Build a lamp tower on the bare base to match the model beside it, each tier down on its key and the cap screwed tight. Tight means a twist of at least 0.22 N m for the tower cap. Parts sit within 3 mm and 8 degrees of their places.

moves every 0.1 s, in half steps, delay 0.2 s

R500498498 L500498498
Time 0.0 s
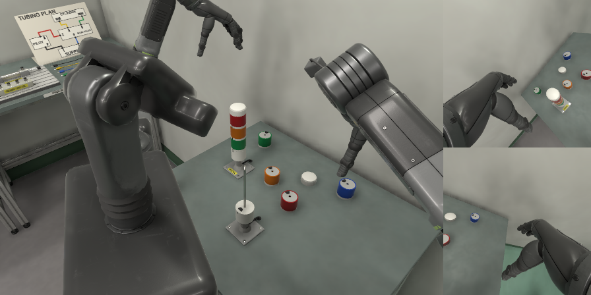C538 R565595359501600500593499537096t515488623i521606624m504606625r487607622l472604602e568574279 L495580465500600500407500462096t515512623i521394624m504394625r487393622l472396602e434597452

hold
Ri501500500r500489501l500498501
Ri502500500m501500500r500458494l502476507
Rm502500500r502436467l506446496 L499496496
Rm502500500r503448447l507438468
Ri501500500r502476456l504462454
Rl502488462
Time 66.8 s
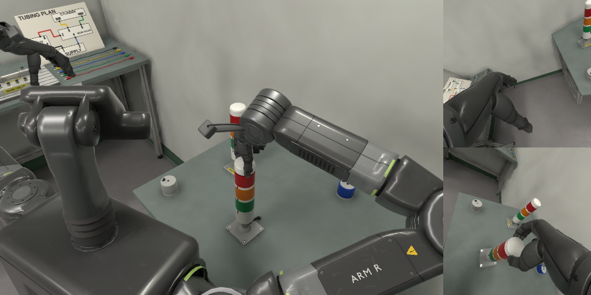C538 R509619386500600500504500600042t516519624i525575625m506576625r490540560l479540555e573582315 L378592449499600500452500413096t515512623i521394624m504394625r487393622l472396602e339610402

R503498495502620498500t500513498i498490499m500490498r500501498l500501498e419418570
R501498496500622498500m500491498r500501498l500501498e406416567
R501498496500620498500t500513498i499491499e390408550
R503500495500620498500t500512498m500492498r500501499l500501499e386416539
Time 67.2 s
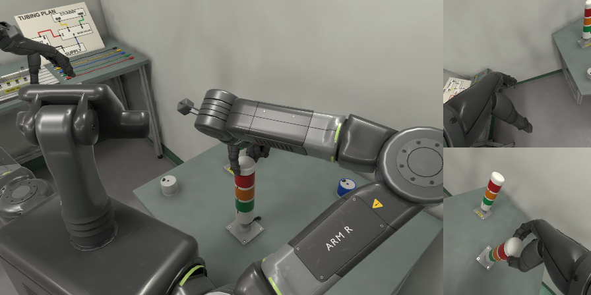C538 R509619387500600500575500566043t516517624i524575626m506575625r490541557l478541552e558566328 L378592449499600500452500413096t515512623i521394624m504394625r487393622l472396602e338610401

R503498495500620498500i499492498r500502499e384428533
R501498496500618498500t499511499i498493499m500493499e401456535
R501498496500604498500e428480536
R502498498500564500500t499513498e462496524
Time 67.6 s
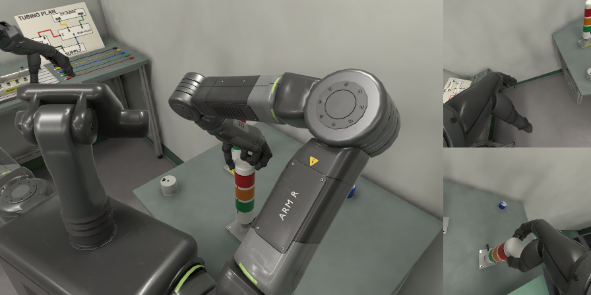C538 R509619387501600499599499488043t516516624i525574625m507574625r490542556l478542551e537552334 L378592449499600500452500413096t515512623i521394624m504394625r487393622l472396602e338610401

Rt500512498
hold
Rt501511498i499495499m500494498
Rt501510499m500495499
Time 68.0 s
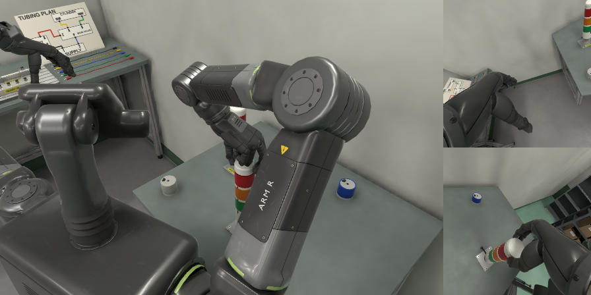C538 R510619387501600499592499461043t515516624i524574626m507574626r490543556l478542551e532551337 L378592449499600500452500413096t515512623i521394624m504394625r487393622l472396602e339610401

Rt500504500i500498500m500498500
R499500496500496500500t500499500i500501500m500501500
R499500496500466500500t500499500i500501500m500501500
R502500498500424500500t499500500
R502498498500394500500t499499500
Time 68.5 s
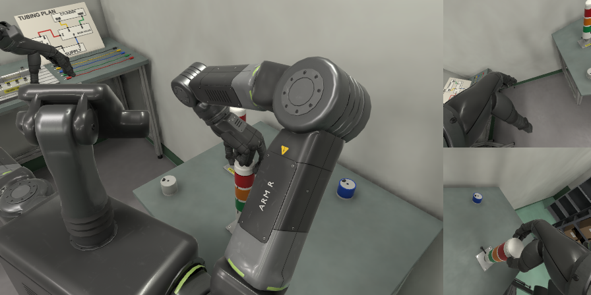C538 R509619387501600499595499469046t516514624i524576626m507576626r490543556l478542551e533551337 L378592449499600500452500413096t515512623i521394624m504394625r487393622l472396602e338610401

R502498498500384502500t499498500i500502500m500502500e570514446
R502498498500382502500t500492500i500510500m500510500r500498502l500499501
R502498498500382500500t500491500i499514499m500514499r500498506l500499503
R502500498500384500500t500494500i500510499m500509499r500500505l500499503e595560437
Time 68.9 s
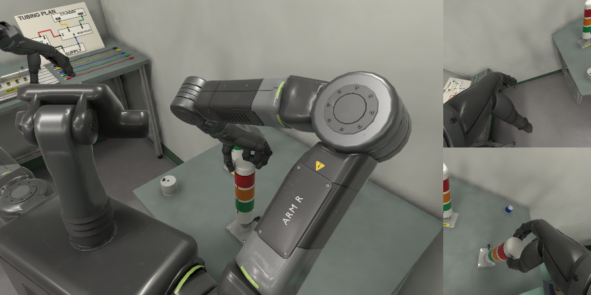C538 R509619387501600499589500545052t515512625i524579626m507579626r490542556l478541551e547554326 L378592448499600500452500413096t515512623i521394624m504394625r487393622l472396602e338610401

R502498500502382500500i500503500r500500503l501498506e592574433
R502498500502384502500r500500502l501499503e585584439
R503500497500386502500r500500502l500500503e573588450
R502500498500388500500i500499500r500500502l500500502
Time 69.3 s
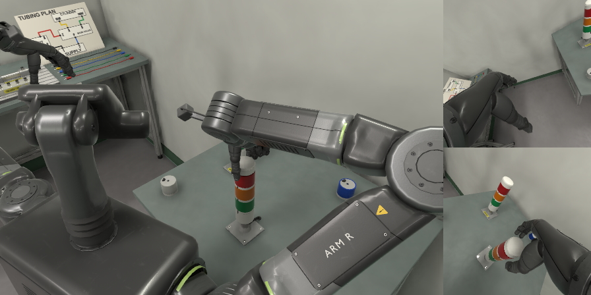C538 R509619386501600501529499596067t515506624i524588626m507588625r490541562l479539557e565568314 L378592448499600500452500413096t515512623i521394624m504394625r487393622l472396602e339610401

R502500500500392502500r500500502e548600496
R502498502498392502500r500500502e541616528
R504500501498390502500r500500502l501500501e526608548
R504500499498386502500t500504500i500496500m500496500r500499502
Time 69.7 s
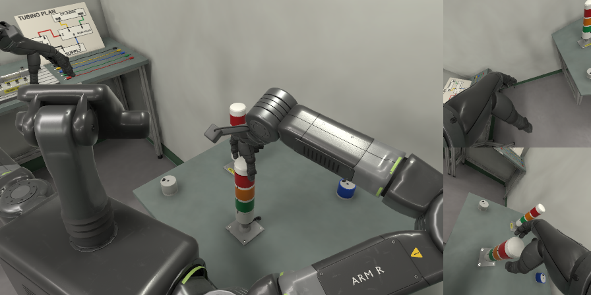C538 R509619386501600501454500589067t515506624i524587626m507588625r490541564l478539559e576588312 L378592448499600500452500412096t515512623i521394624m504394625r487393622l472396602e339610401

R502500498500382502500t500509500i500491500m500490500
R502500498500400502500t500511500i500489500m500488500
R500498498500442500500t500511500i500488500m500488500
R500498498500496500500t501504500i500498500m500498500
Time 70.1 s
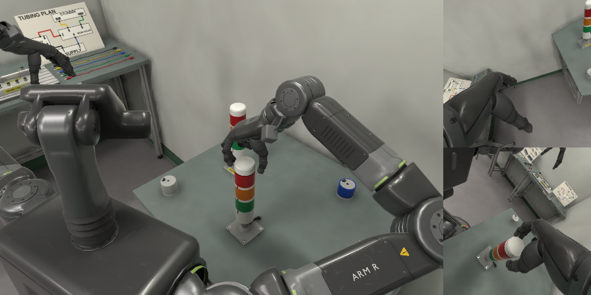C538 R510619386499600501405499532051t515513625i524579626m507579625r490540566l479539559e576601324 L378592449499600500452500413096t515512623i521394624m504394625r487393622l472396602e338610401

R503498495500556498500t501512498i499495499m500496498r500500498l500500498e511478457
R505500495500594500500t502524495i498491498m499491497r500500497e514462434 Le500500500
R501498496500610500500t503527493i498487497m499488496l500500497
R500498498500610500500t503527493i498483497m499484496r500500497
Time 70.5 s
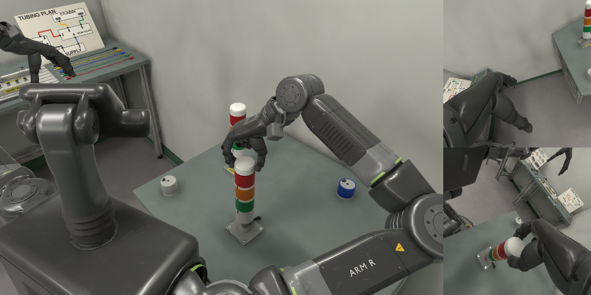C538 R510619387500600501416500555043t515519624i524577625m506577625r490540565l479539558e577598319 L378592449499600500452500413096t515512623i521394624m504394625r487393622l472396602e338609401

R500498498502608500500t503525494i499482497m500483496r500500497l501500498
R502498498502610500500t502523494i499484497m500485496r500500497l501501498
R502498498502610500500t502521495i499487498m500488497r500500497l501501498e467426517
R502498498500612500500t502517496i498490498m500490498r500500497l500500498e453418539
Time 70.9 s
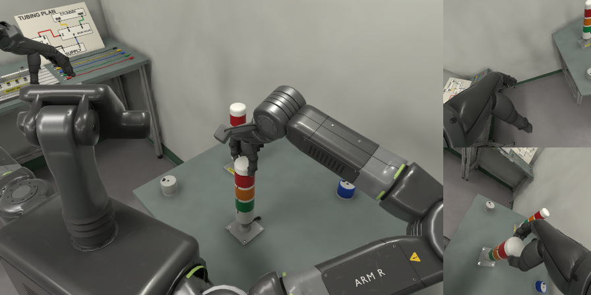C538 R509619386500600501478500597042t515519624i524576625m506576625r490540561l479540555e575587314 L378592449499600500452500413096t515512623i521394624m504394625r487393622l472396602e338610401

R502498498500614500500t502514497i498491498m500492498l500500498e438414556
R502498500500618500500t501513498i498492499r500501498l500500498e425416569
R502498498500620498500i499491499e413422572 Le500502502
R502498498500618498500t500515498r499501498l500501499e398416557
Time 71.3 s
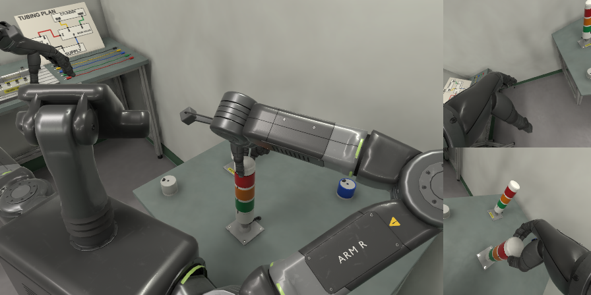C538 R509619387500600500554500584043t515518624i524576625m506575625r491540558l479540553e564571323 L378592449499600500452500413096t515512623i521394624m504394625r487393622l472396602e338609401

R502498498500620498500t500516497r499501499l500501499e384410539
R502498498500618500500e381416527
R503498497502618500500t501516497m500493499r500502499l500501499e394444533
R503498497502616500500t501513498i499493499m500494499r500501499e420474539
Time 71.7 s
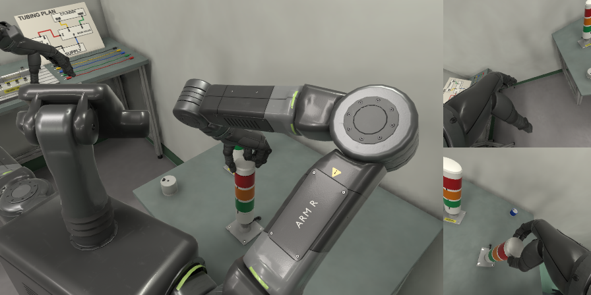C538 R509619387501600499599499517042t514518624i524575626m506575625r490541557l479541552e543554332 L378592449499600500452500412096t515512623i521394624m504394625r487393622l472396602e339610402

R503498497500580500500t500506500i499497500m500498500
R503498497500532500500t500501500i500501500m500500499r500499501l500499501
R503498497500470500500t500499500m500501500r500499501
R502498498500420500500t501502500m500500499
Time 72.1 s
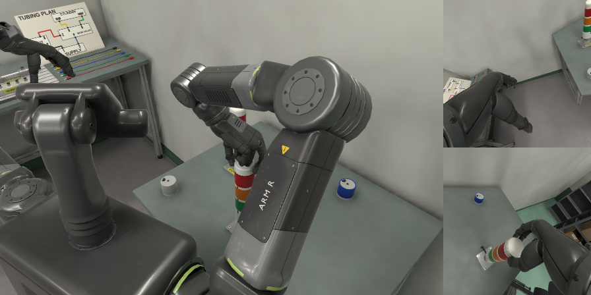C538 R509619387501600499593499462044t514516625i524575626m506575625r490542556l478542551e533551337 L378592449499600500452500412096t515512623i521394624m504394625r487393622l472396602e338610401

R501498496500390500500t500501500i500501500m500501500
R501500496500382500500t499499500i500503500m500503500e570516446
R502500498500380500500t499493500i500509500m500509501r500499502l501500502e581528440
R500498500500382500500t500489499i500511499m500511500r500500504l500500502e589544438
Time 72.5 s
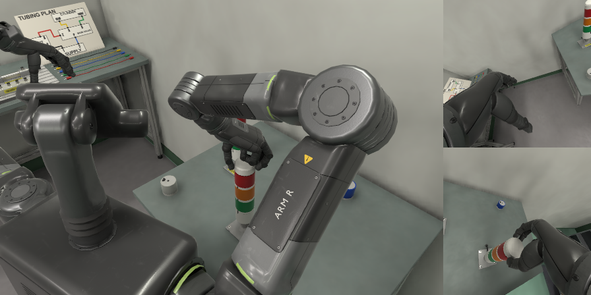C538 R509619386501600499596499527047t515514625i524577626m506577625r490541557l478541552e543553329 L378592448499600500452500413096t515512623i521394624m504394625r487393622l472396602e338610401

R500498500500382502500t500492499i500508499m500508500r500499503l501499505e595562437
R500498498500382502500t501497500i500503500r500500506l500499503e595576435
R502498498502382502500l500500503e587586439
R502498500502384502500r500500504l500500502e573590450
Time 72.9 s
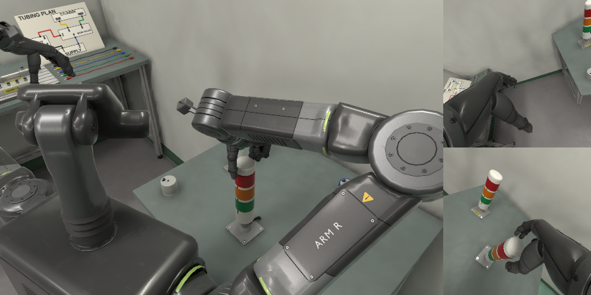C538 R509619386501600499546500589067t515505624i524587625m506587625r490540561l479540556e562564317 L378592448499600500452500413096t515512623i521394624m504394625r487393622l472396602e338610401

R502498500502388502500r500500502e558588467
R502500500500392502500l500500501e549602498 Le500502502
R502498500500392502500l500500501e539616529
R504502499500390502500e524604546
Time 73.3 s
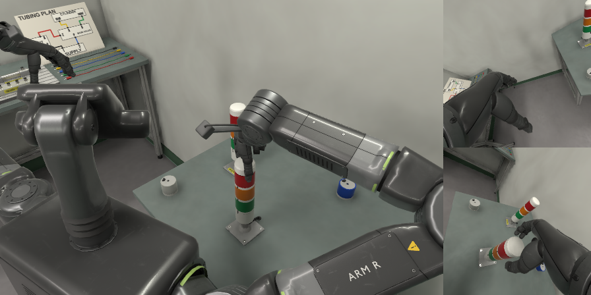C538 R509619386501600501469500595066t515506625i524587625m506587625r490540566l478540558e574583310 L378592448499600500451500413096t515512623i521394624m504394625r487393622l472396602e338609401

R504500501500388502500t500504500i499495500m500495500l501499501
R502498500498384502500t500509500i499490500m500489500
R500498498500402502500t500511500i500488500m500488500
R500498498500446502500t500510500i500488500m500488500
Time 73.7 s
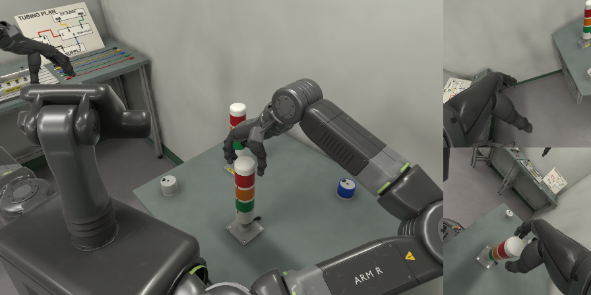C538 R510619386500600501411500546058t515509625i524582626m506582625r490540566l479539559e576599321 L378592449499600500452500413096t515512623i521394624m504394625r487393622l472396602e339610401

R502500498500504500500t500503500i500499500m500499500
R503500495500562498500t501512498i499495499m500496498r500500498l500501498e513476454
R503500495500598498500t502524494i499490497m500491496r500500497l500500497e514462434
R503498495500610500500t502525494i499487497m500488496e508454439
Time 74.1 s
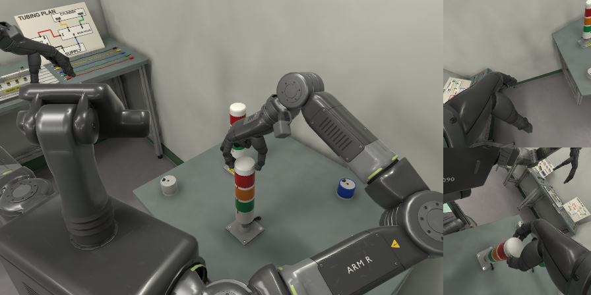C538 R510619387500600501408500540045t515517625i524577626m506577625r490540565l479539559e576600323 L378592449499600500452500413096t515512623i521394624m504394625r487393622l472396602e339610402

R502498498500610502500t502525494i498482497m500483496r500500497l501500498e499450455
R500498498502610500500t502522494i498483497m500484496r500500497l501501498
R500498498502610500500t502521495i498484498m500485497l501501498
R502498498502612500500t502519496i498487498m500488497r500500497l500500498
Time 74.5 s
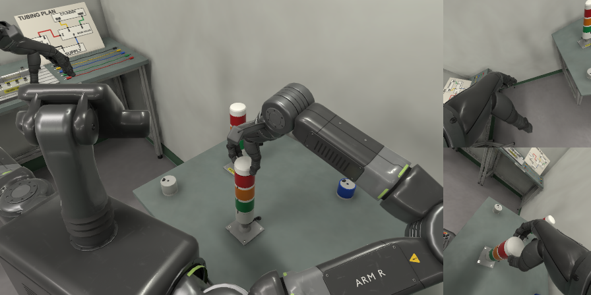C538 R510619386500600500460500592042t515519624i524576625m506576625r490540562l479540556e576590313 L378592448499600500452500413096t515512623i521394624m504394625r487393622l472396602e338610401

R502498498502614500500t503516497i498490498m500490498l500500498e451418541
R502498498500616500500t502514497i498491498m500492498r500501497l500500498e434412557
R502498498500618498500t502513498i499492499l500501498e422414566
R502498498500618498500t501512498m500493499e412420568
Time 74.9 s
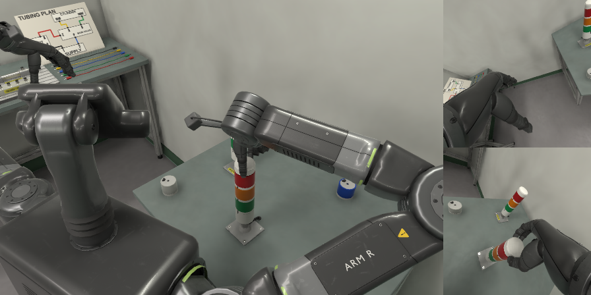C538 R509619387500600500537500593042t516518624i524575625m506575625r490540559l479540553e568575320 L378592448499600500452500413096t515512623i521394624m504394625r487393622l472396602e338610401

R500498498500620498500t501514498i499491499r499501499e395412555
R500498498500622498500r499501499l500501499e384408539
R501498496500620498500e380418530
R502498498502620498500e394446533
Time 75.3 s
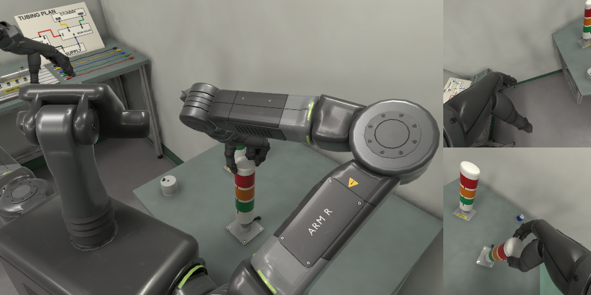C538 R509619387500600499593500536043t515517624i524575626m506575625r490541557l479541552e548558331 L378592449499600500452500413096t515512623i521394624m504394625r487393622l472396602e339610402

R502498498502616498500t502512498i498492498m500493498r500501499e420476539
R502498498500576500500e459496529
R504498499500532500500m500494498r500501499
Rt501513498i499492499m500493498
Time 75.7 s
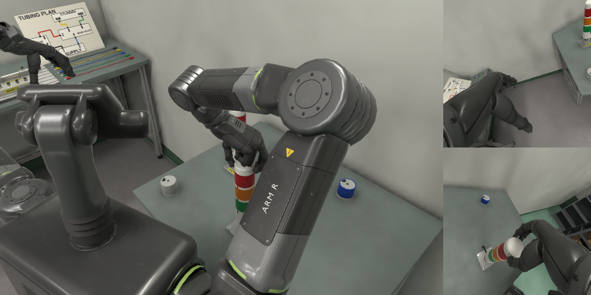C538 R509619387501600499593499464043t516517624i524575625m506575625r490542556l478542551e533551337 L378592449499600500452500412096t515512623i521394624m504394625r487393622l472396602e339610401

R502496498t502517497i499492499m500493498
Rt502518497i499492499m500492498
hold
Rt502517497m500493498
R502496500t502516497
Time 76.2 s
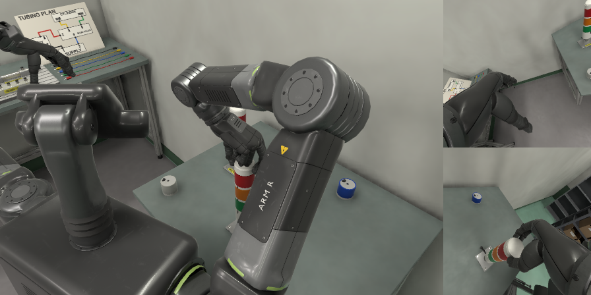C538 R509619387501600499592499461043t515517624i524575625m506574625r490543556l478542551e532551338 L378592448499600500452500413096t515512623i521394624m504394625r487393622l472396602e338610401

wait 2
Rt501509499i500496499m500496499
R502496500500492500500t500501500i500499500m500499500
R502496500500454502500t500499500i500501500m500501500
R502496498500412502500
R502498498500390500500t500499500i500501500m500501500e559508453
R502500498500382500500t500499500i500502500m500501500e572518446
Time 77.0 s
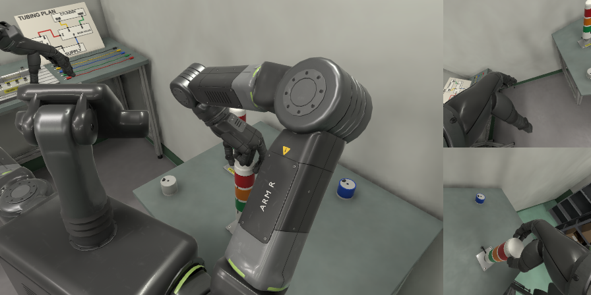C538 R509619387501600499598499481046t515515624i524576626m505576625r490543556l478542551e537552334 L378592449499600500452500413096t515512623i521394624m504394625r487393622l472396602e338610401

R502500498500380500500t500494500i500508500m500507500r500499502l500499501e583532439
R502498498500380500500t500490500i500511500m501511500r500499504l500499504e595548437
R502500498500382500500t500493500l500499503e595566437
R502498498500384502500i500504500r500499506l501499505e591578438
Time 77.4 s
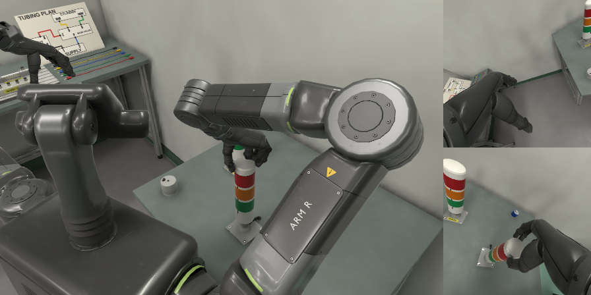C538 R509619387501600500581499559054t515512624i524581626m505580625r490542557l478541551e553558322 L378592448499600500452500413096t515512623i521394624m504394625r487393622l472396602e338610401

R502500498500386502500l500500503e582586444
R502498498500388502500r500500504l500500503e568586455
R502500498500390502500r500500502l500500502e556590474
R502500500500390502500r500500502e548606504
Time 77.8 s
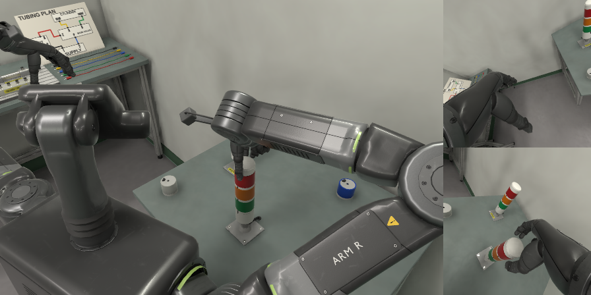C538 R509619386501600501513499599066t515506624i524587626m506587625r490541563l478540557e570574311 L378592448499600500452500413096t515512623i521394624m504394625r487393622l472396602e338610401

R502500500500392502500e536616535
R504502499498390502500t500501500m500499500l501499502e519600551
R504502499498386502500t500506500i500495500m500494500e501568561
R502500500498384500500t500512500i500489500m500488500e487542572
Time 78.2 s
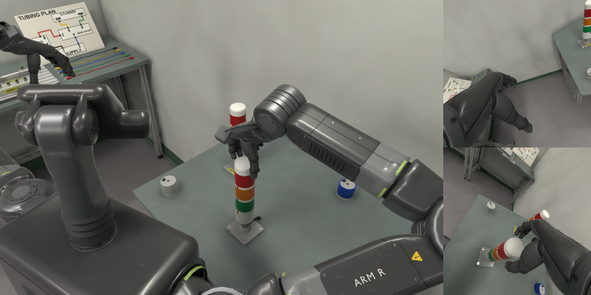C538 R510619386501600501441499580066t515506624i524587626m506587625r490541565l478540558e577595316 L378592448499600500452500413096t515512623i521394624m504394625r487393622l472396602e338610401

R500498498500410502500t500512500i500489500m500488500e484526561
R500498498500456502500t500509500i500492500m500491500
R501498496500516500500t500505499i499498499m500498499l500500499
R501498494500570498500t500517497i499493499m500493498r500500497l500500497
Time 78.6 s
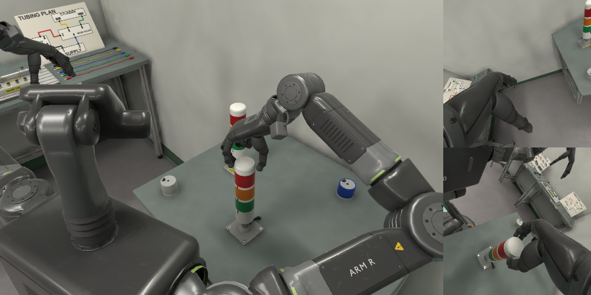C538 R510619387499600501403499525046t516517624i524578626m506577626r490541566l479539560e575601326 L378592449499600500452500413096t515512623i521394624m504394625r487393622l472396602e338610401

R501498496500602500500t502528493i498488498m499488496
R501498496500610500500i499487498m499487496r500500497l501500497e506454441
R500498498500610500500t504527493i499484497m499483495r500500497l501501497e497444458
R500498498500608500500t503524494m500484496e488440480
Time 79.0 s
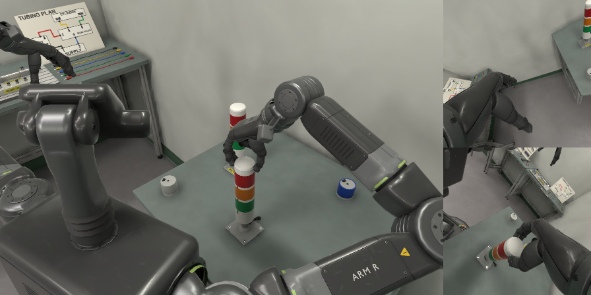C538 R510619387500600501426500567042t514519624i524577625m506577625r490541563l479539557e577595316 L378592448499600500452500413096t515512623i521394624m504394625r487393622l472396602e339610402

R500498498502610500500t503522495i499486498m500486497r500500497l500500498e476432503
R500498498502610500500t503520495i499489498m500489497r500501497l500500498e465426526
R500498498502614500500t503517497i499491499m500490498l500500498e448418546
R500498500500616500500t503515498i499492499m500491498r500501497l500501498e433416561
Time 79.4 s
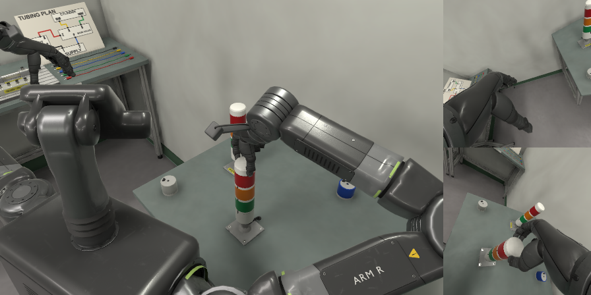C538 R510619386500600500492500600042t514519624i524576625m506575625r490541560l479540554e573582315 L378592449499600500452500413096t515512623i521394624m504394625r487393622l472396602e338610401

R502498500500620498500t503514498m500492498e421418570
R500500498500620498500t503513498i499493499r500501498l500501499e408418569
R500500498500620498500i499494499m500493498l500501499e392410552
R502498498500618498500m500494498r499501499e385412537
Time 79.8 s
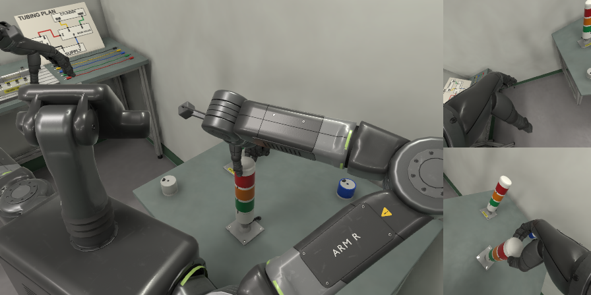C538 R509619387500600500567500575043t515517625i524576625m506575625r490542557l479541552e558566328 L378592448499600500452500413096t515512623i521394624m504394625r487393622l472396602e338610401

R502498498500620498500m500493498e380424530
R502498500500620498500t502515497i499493499e397452536
R502498500500610498500t501511498i499495499m500495499e426482538
R504498499500568500500t500503500i500498500m500498500e461496529
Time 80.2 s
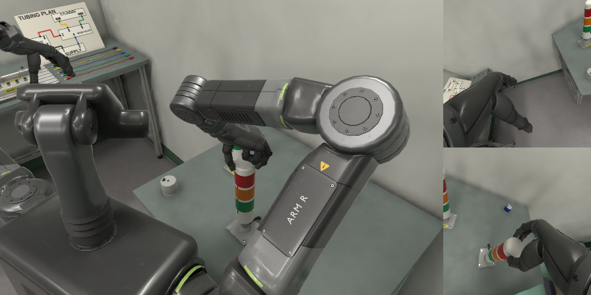C538 R509619387501600500600499501043t515518624i524576625m506575625r490542556l478541551e537552334 L378592448499600500452500413096t515512623i521394624m504394625r487393622l472396602e338610401

R504498499500514500500t500499500i500501500m500501500
R504498499500454500500t501498500i500502500m500502500
R502498498500410500500t501500500i500501500m500501500
R502498498500388500500t501500500i500501500m500501500
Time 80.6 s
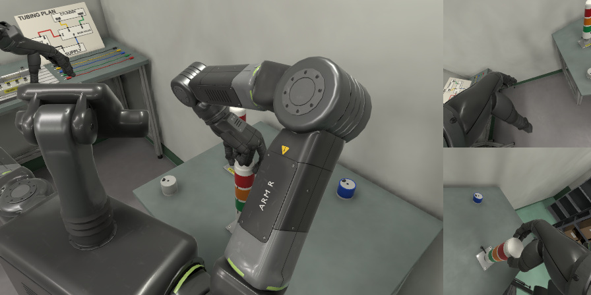C538 R509619387501600499595499467046t514515625i524577625m506576626r490542556l478541551e534551336 L378592449499600500452500413096t515512623i521394624m504394625r487393622l472396602e338609401

R502498498500382500500t500496500i500505500m500504500r500500501e574520443
R502498498500382500500t500490500i500510500m500510500r500500502l501498503e583532439
R502498498500380500500t499490500r500498506l501498506e593550435
R502498498500384500500t500495500i500505500r500499504l500499504e595566437
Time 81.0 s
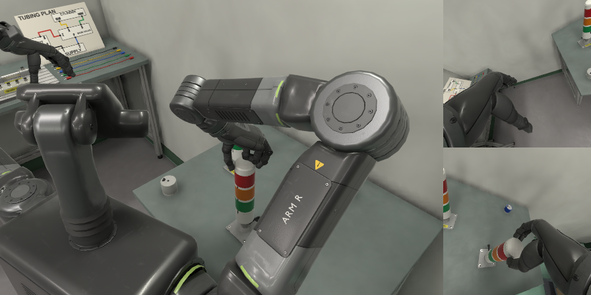C538 R509619387501600500591499543052t516513625i524580625m506579626r490542556l478541551e549556325 L378592448499600500452500413096t515512623i521394624m504394625r487393622l472396602e338610401

R502500498500384502500t500499500l500499502e591580438
R502500500500384502500m500501500r501498503l500500502e582586444
R502500500500386502500e568586455
R502500498500390502500r500499503e554590476
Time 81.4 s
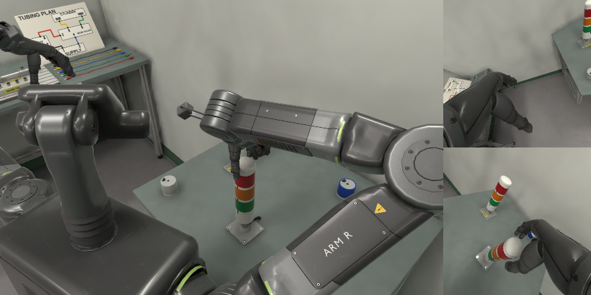C538 R509619386501600500530500595066t515506625i524587625m506587626r490541561l478539556e567570313 L378592448499600500452500413096t515512623i521394624m504394625r487393622l472396602e338610401

R500498500500392502500l500500502e547608508
R502500502500392502500r500501501e535616538
R504500501498390502500i500499500m500499500r500501502e519596549
R504500499498386502500t500506500i500494500m500493500e500564559
